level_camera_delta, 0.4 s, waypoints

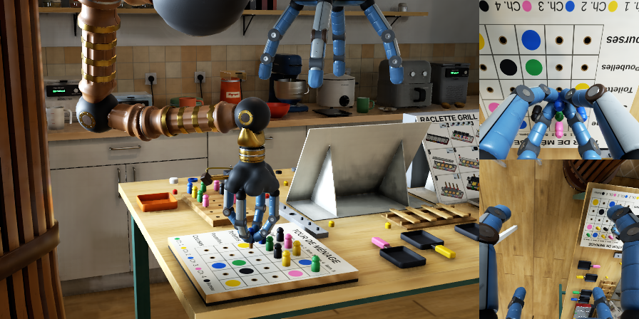R 148 74 966, 0 100 0, 32 0 95, 195, tips 0 -110 179, 109 0 179, 0 109 179, -109 0 179. L 28 478 1282, 0 100 0, -91 0 42, 12, tips 0 16 177, 15 0 177, 0 -16 177, -16 0 177. Camera 551, 0 23 97, 100 0 0

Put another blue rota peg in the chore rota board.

R500500500500500500500 L500520500500500500488t500476484i464501473m502536473r537499472
